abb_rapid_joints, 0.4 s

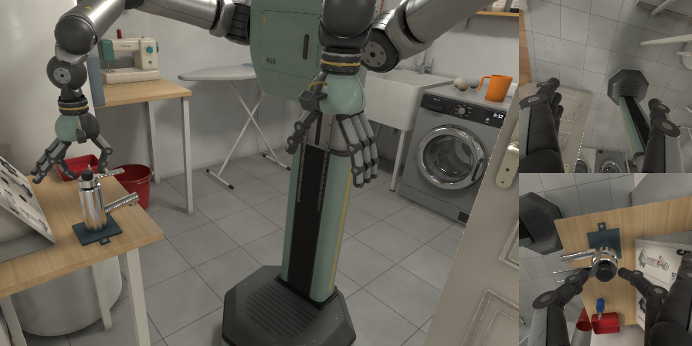R joints 108 25 -124 79 -66 21 156, 622 -205 177, 0 0 -100, 98 -22 0, 43, tips 0 -35 145, 23 103 129, 0 26 146, -23 103 129. L joints 153 55 -141 124 -77 29 -123, 422 332 332, 0 0 -100, 0 -100 0, 126, tips 0 76 145, 23 -74 147, 0 -74 147, -23 -74 147. Torso joints 779. Base. Camera 913 622 573, -67 -60 -44, -68 73 5
T_ROB_R: MoveAbsJ [107.8,24.6,-124.4,78.7,-66.3,20.9,156.3], vmax, fine, tool0;
T_ROB_R: g_MoveTo 43.2;
T_ROB_R: Set_thumb [0.0,-34.6,144.8];
T_ROB_R: Set_index [23.0,102.6,129.1];
T_ROB_R: Set_middle [0.0,26.3,146.1];
T_ROB_R: Set_ring [-23.0,102.7,129.1];
T_ROB_L: MoveAbsJ [153.0,55.1,-140.8,124.3,-77.0,28.8,-122.8], vmax, fine, tool0;
T_ROB_L: g_MoveTo 126.1;
T_ROB_L: Set_thumb [0.0,75.7,144.9];
T_ROB_L: Set_index [23.0,-74.1,146.5];
T_ROB_L: Set_middle [0.0,-74.1,146.5];
T_ROB_L: Set_ring [-23.0,-74.1,146.5];
Set_torso [779.2];
Set_base [0.0,0.0,0.0];

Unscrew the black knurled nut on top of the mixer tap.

T_ROB_R: g_MoveTo 35.3;
T_ROB_R: Set_thumb [0.0,-32.3,144.8];
T_ROB_R: Set_middle [0.0,29.3,146.3];
Set_base [-0.1,0.0,0.0];
